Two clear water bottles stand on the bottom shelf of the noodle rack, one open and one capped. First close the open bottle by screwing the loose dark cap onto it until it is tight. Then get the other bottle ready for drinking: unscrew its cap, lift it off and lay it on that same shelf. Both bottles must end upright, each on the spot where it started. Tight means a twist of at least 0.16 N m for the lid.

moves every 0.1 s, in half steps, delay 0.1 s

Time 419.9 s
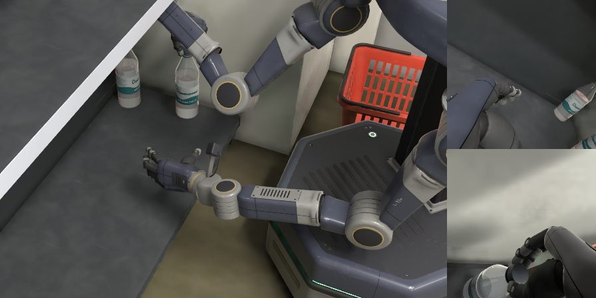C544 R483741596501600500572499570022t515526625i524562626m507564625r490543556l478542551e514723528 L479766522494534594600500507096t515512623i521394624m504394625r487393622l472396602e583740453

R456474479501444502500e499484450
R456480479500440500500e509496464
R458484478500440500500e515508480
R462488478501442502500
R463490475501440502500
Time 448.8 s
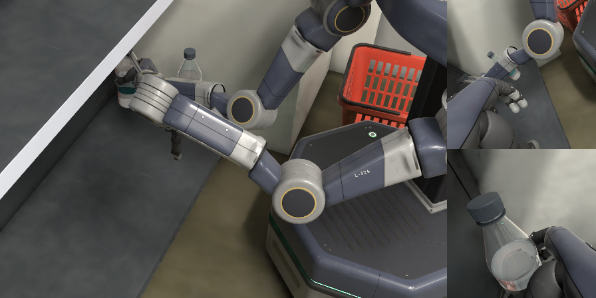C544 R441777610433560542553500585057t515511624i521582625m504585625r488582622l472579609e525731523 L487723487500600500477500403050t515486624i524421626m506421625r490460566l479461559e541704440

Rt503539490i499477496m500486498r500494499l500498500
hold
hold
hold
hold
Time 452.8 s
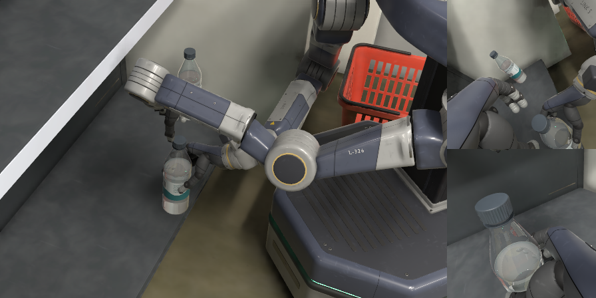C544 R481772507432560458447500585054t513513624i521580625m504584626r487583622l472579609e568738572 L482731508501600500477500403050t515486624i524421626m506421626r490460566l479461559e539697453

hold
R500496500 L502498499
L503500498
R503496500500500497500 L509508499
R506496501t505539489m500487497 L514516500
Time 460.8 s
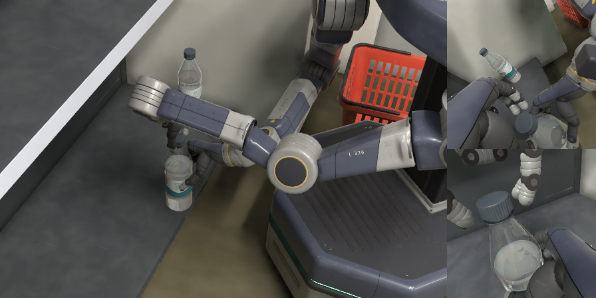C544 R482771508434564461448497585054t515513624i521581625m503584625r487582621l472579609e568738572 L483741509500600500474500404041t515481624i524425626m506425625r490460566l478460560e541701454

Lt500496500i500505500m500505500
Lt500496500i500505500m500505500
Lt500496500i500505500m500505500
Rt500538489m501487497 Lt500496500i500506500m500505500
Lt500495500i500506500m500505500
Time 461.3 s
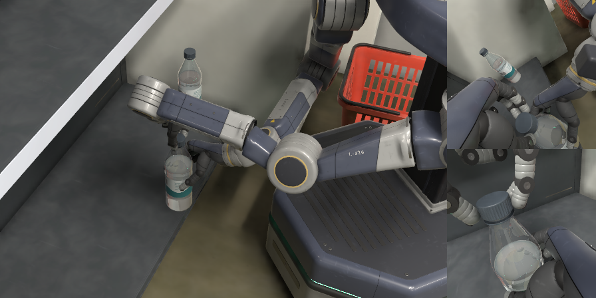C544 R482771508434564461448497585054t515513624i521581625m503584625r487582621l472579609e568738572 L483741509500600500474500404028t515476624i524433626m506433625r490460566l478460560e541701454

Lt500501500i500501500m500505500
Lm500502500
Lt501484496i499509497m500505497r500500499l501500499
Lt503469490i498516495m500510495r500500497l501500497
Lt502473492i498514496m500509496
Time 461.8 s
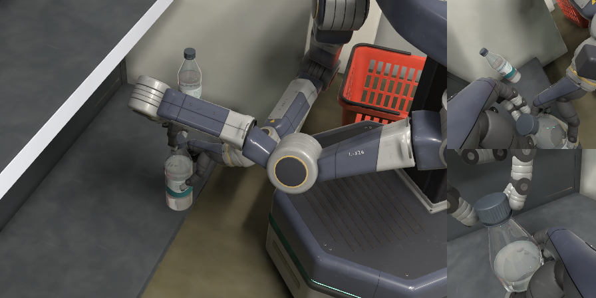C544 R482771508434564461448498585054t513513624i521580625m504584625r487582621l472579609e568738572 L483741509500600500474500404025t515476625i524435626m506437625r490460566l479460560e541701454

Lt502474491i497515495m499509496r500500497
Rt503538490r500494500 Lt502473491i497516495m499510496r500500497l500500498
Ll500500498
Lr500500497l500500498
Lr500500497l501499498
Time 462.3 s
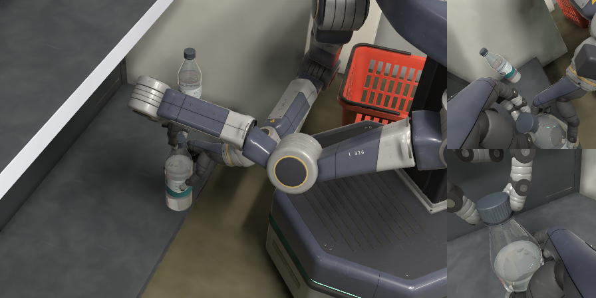C544 R482771508434564461448498585054t514513624i521580625m504584625r487582622l472579609e569738572 L483741509500600500474500404022t515473624i525435626m506438625r490460561l479460556e541701454

hold
Lr500499498l500499498
hold
hold
L502498499500498500500t503473491i497517494r500499498l500499498
hold
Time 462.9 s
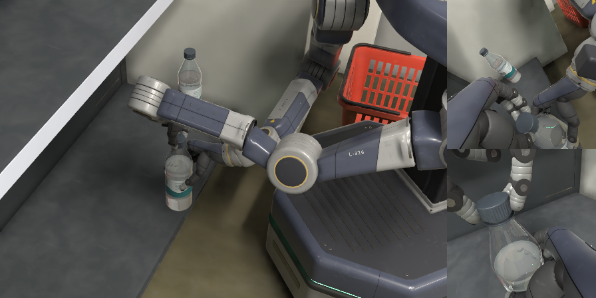C544 R482771508434564461448498585054t514513624i521580625m504584625r487582622l472579609e569738572 L483741509500600500474500403022t515473624i525436626m506438625r490459558l479459553e541701454

hold
L500498500500490500500r499498499
L500498500500478500500
L500498497500470500500
L502498499500466500500
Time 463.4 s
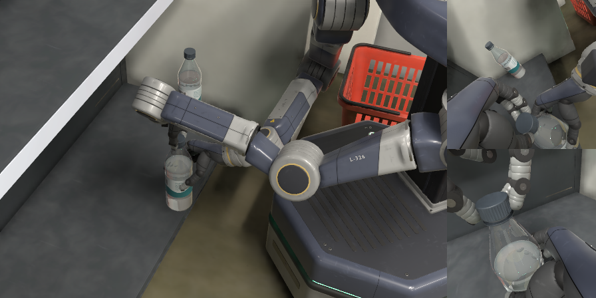C544 R482771508434564461448498585054t514513624i521580625m504584625r487582622l472579609e569737572 L483741509501600500488500401021t512473624i525436626m506438625r490457556l478458551e543706451

L499498498500466500500t507473490
L500498500498466501500t510469488i496517493m500513494
L502496499498466501500t512466486i496518493m499515493
Rt504538489 L500496497501468502500t514463484i496519492m499517492
L500498497501480502500t516463484
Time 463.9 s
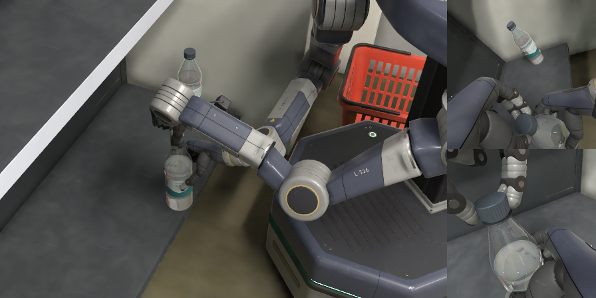C544 R482771508434564461447498585054t513513624i521580625m504584625r487583622l472579609e568737572 L483741509500600500519500402020t506472623i525438625m506437625r490457556l478458551e548714448

L500498500t518463484
Lt519463484
R502496499500500500500 L502498499500500500500
R502496499 Lt520463483i495519492
hold
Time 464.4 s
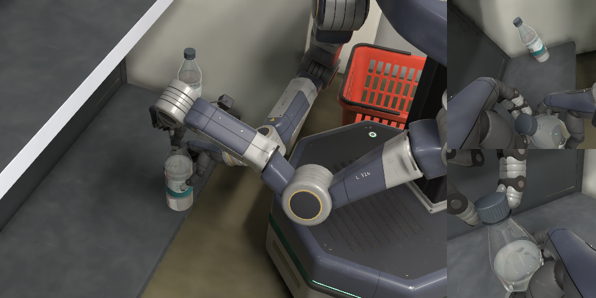C544 R482771508435564460446498584054t513513624i521580625m504584625r487583622l472579609e568737573 L483741509500600501521501402019t507472623i526439625m507437625r490457556l478458551e548715447

Lt521463483m499518491
Rt506539490
R501496502501504502500 L500498500500494500500t519464483i493522490
L502498499500484500500
L503498500500474500500t519463483i492523490
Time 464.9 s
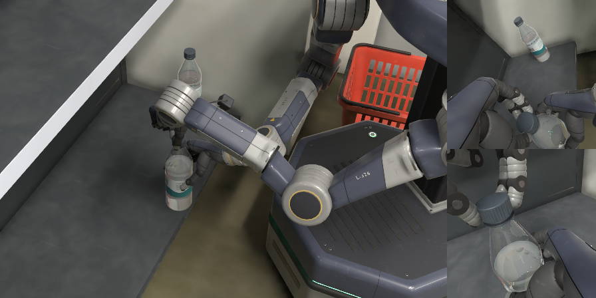C544 R482771508434564460447498585054t513513624i521580625m504584625r487583622l472579609e568737573 L483741509500600501524501403019t510471624i528438625m508438625r490457556l478458551e548715447

L502498499500468500500
L500498500500466503500
L502498499498466501500
L502498499500472500500t507462483m498510495
R502498499 Lt498464484m498505497
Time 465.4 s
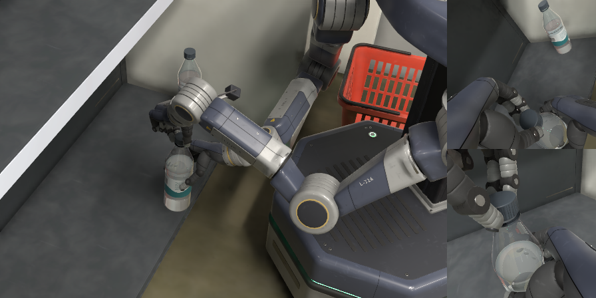C544 R482771508434564461447498585054t515513624i521580625m504584625r487582622l472579609e569737572 L483741509500600501550501413017t530472624i524435626m507446622r490457556l478458551e552720447

Lt494465484m499503498
Lt493465485i497527489m499500500
hold
L503498500500494500500t493469487i496524491m500500501
L502498499500480500500t499473489m501498501
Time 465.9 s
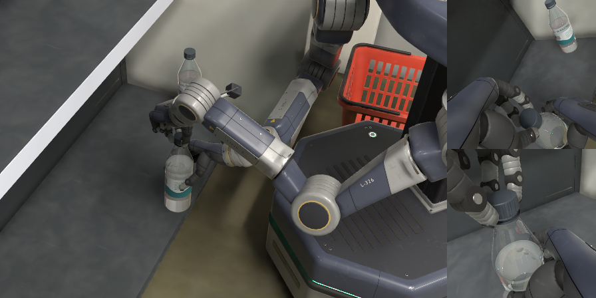C544 R482771508434564461448498585054t516513624i521580625m504584625r487581622l472579609e569737572 L483741508500600501554501416015t520470624i532434626m505446621r490457556l478458551e553721447

R502496499500498500500 L503498498500462500500t504476491m501499501
L505498497500444500500t504479492i491523492m501498501
L505498497500432500500t502480493i492522493m501496502
R500496500t501539489r501494499 L507500495498428501500t500481494
L508500497498426501500t498482494i496521493m501494503
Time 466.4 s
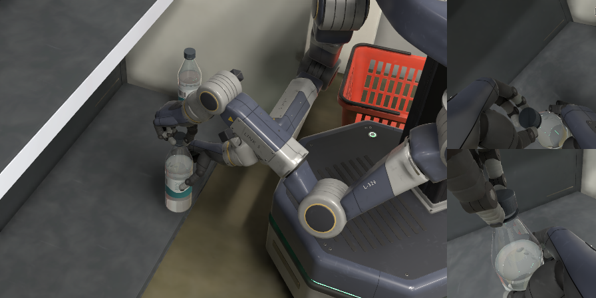C544 R482771508434564460447498585054t516513624i521580625m504584625r487581622l472579609e569737572 L484741508500600501586501449016t522469624i524431627m505446622r490457556l478458551e558725448

L509500499499426498500t497482494m501493503
L509500499499426498500t496482494
L507500500500426500500t495484495i498520494m501492504
L508500501500426500500
L508498501499426498500i497525492m501495503
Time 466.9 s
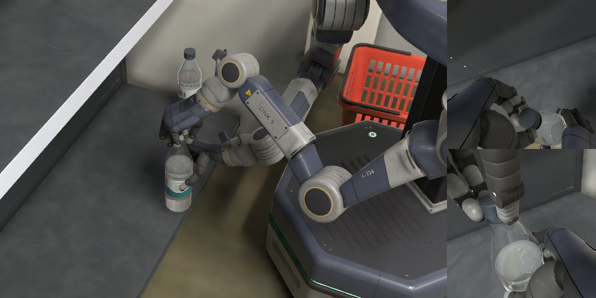C544 R482771508434564460447498585054t515513624i521580625m504584625r487582622l472579609e569737572 L485741507499600501599501516018t518470624i524431626m506443623r490457556l478458551e559725457

L508498501497426500500i496524492m501501500
L507498503497426500500
L507498503499428498500t505483494i497520493
L506498505502428499500t505487496i498516495m500499500
L506498505500432500500i498515495m500498500
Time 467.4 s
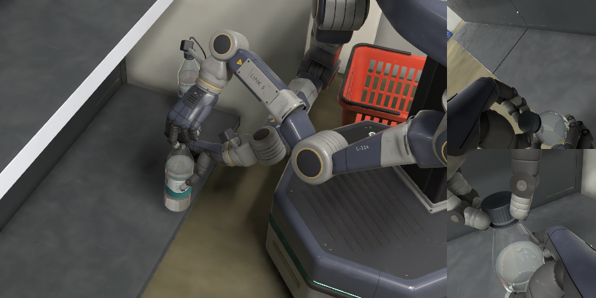C544 R482771508434564461447498585054t514513624i521580625m504584625r487582622l472579609e569737572 L487741508500600500560500580019t513472624i525434626m507441625r490457556l478458551e555712475

L505498504500444500500t505485496i497516495m500499500
L504498502500460500500t505483495i496517494m500501500
L504498502500480500500t505486496i497515495m500500501
hold
Lm500499500
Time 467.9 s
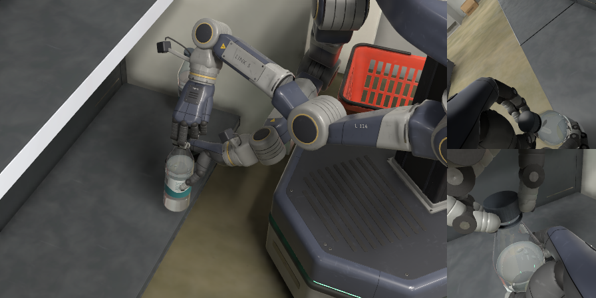C544 R482771508434564460447498585054t514513624i521580625m504584625r487582622l472579609e569737572 L488741509500600499532501595020t514472624i524434626m506440625r490457556l478458551e553702483

hold
L500498500t503491498i498510498
L500496500500498500500t501498499i500502499
Lt500501500i500499500
Rt505539490i499479497r500494499 Lt500502500i500498500m500498501
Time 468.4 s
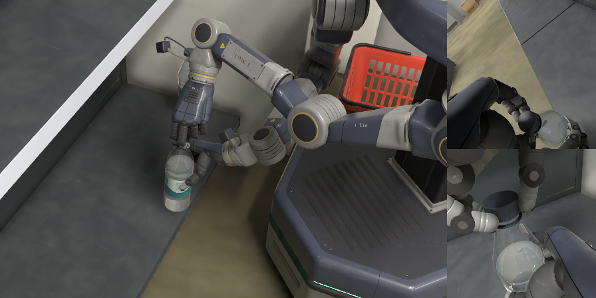C544 R482771508434564460447498585054t514513624i521580625m504584625r487582622l472579609e569737572 L488741509500600499532501595022t515473624i524433626m506439625r490457556l478458551e553701483

L502496499502506499500t500503500i499497500m500496500
L497496500500518500500t500505500i499495499m500492500r500500501l500500501
L493498500501532502500t500513500i499487499m500484500r500502504l500502504
L491498501501548502500t500510500m500485500r500501504l500501503
L493498500500562500500i500493500m500490500r500502507l501502505
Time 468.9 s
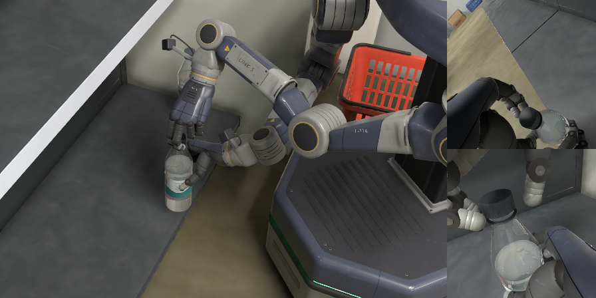C544 R482771508434564460447498585054t516513624i521580625m504584625r487581621l472579609e569737572 L486740509500600500548501587042t514482624i523423625m506427625r490458558l478459553e554705480

L493498500500576500500i500499500l500500503
L493498500500584500500i500501500r500500504l500500503e509554433
Rt502539490i499478496 L497498500500586500500t501500500i500501500r500500502l500500502
L502498499500588500500r500500502
L502498499500588500500
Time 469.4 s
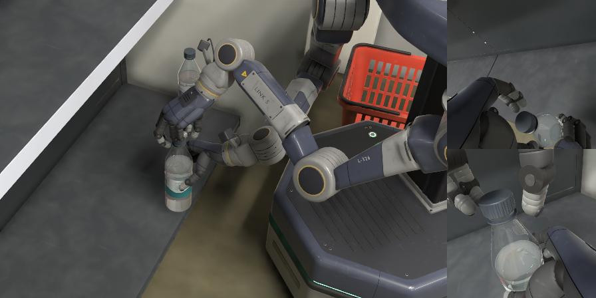C544 R482771508434564460447498585054t516513624i520580625m504584625r487581621l472579609e569737572 L485740510500600500595500531051t515486624i523420625m506420625r490459564l478460558e557720465

L502498499500588500500l501500501
L502498499500588500500r500500501
L502498499500586500500
Rt501539489m501488498 L499498498500586500500l500501501
L499498498502588499500
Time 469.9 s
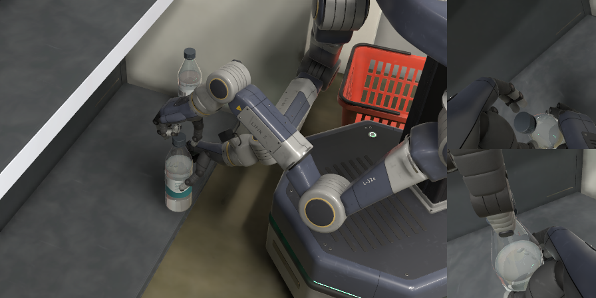C544 R482771508434564461447498585054t515513624i520580625m504584625r487581621l472579609e569737572 L485740510499600499582500443051t515486624i523420625m506420625r490460566l479460559e558725450

L499498498502588499500
L502498499502582499500
L502498499500570500500
L502498499500552500500
L502498499502526499500
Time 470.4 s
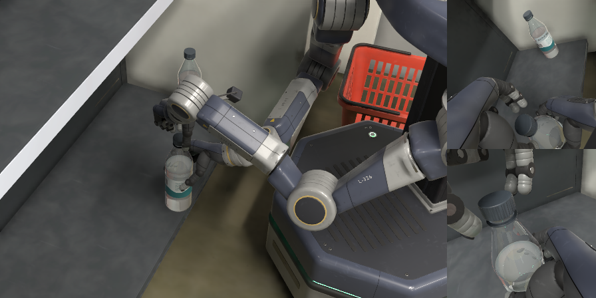C544 R482771508434564461447498585054t514513624i520580625m504584625r487582621l472579609e569737572 L485740510499600500527500404051t515486624i523420625m506420625r490460566l478461560e550717448

L502498499502508499500
L500498500
hold
Lt500495500i500505500m500505500
L499498498
L498498497i500505500m500505500
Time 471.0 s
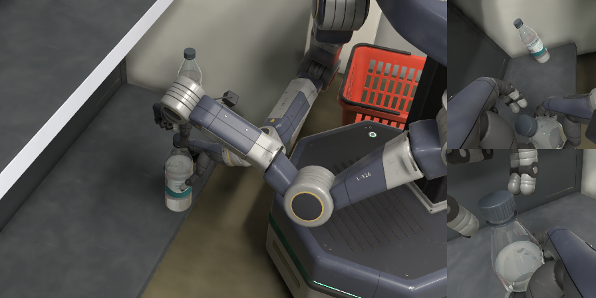C544 R482771508434564461447498585054t514513624i520580625m504584625r487582621l472579609e569737572 L485740510500600500523500403049t515485624i523421625m506421625r490460566l478461560e549716448

L499498496498498501500t500496500i500505500m500505500
L500500497i500505500m500505500
L502500499500498500500t500497500i500505500m500505500
Lt500497500i500505500m500505500
Lt500497500i500505500m500505500
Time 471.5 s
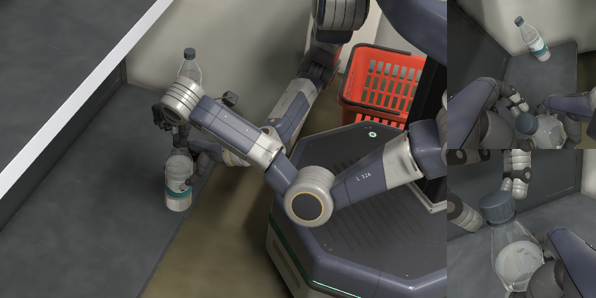C544 R482771508434564461447498585054t514513624i520580625m504584625r487582621l472579609e569737572 L484740509500600500525500403034t515479624i523430625m506430625r490460566l478461560e549717448

Lt500496500i500505500m500505500
Lt500496500i500505500m500505500
Lt500496500i500505500m500503500
L503498500500502500500t500495499i500503499m500503499
Rt505539489i500479496m501487497r501494500 L503498500500498500500t501486497i499506498m500506497r500500497l501499498
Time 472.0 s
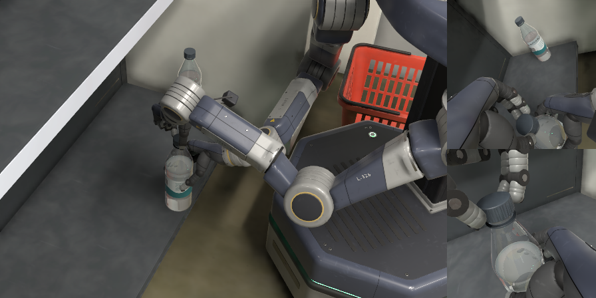C544 R482771508434564461447498585054t513513624i520580625m504584625r487582621l472579609e569737572 L484740509500600500525500403026t515476624i524435626m506435626r490460566l478461560e549716448

L500498500500482500500t502477493i498510496m499511495
L500498500500462500500t502477493i498511496r500500497l501499497
L502498499500444500500t502476492i498512496m499512495r500500497l501500497
L502498499500432500500t502477493r500500497
L502498499498426501500r500500497l500500498
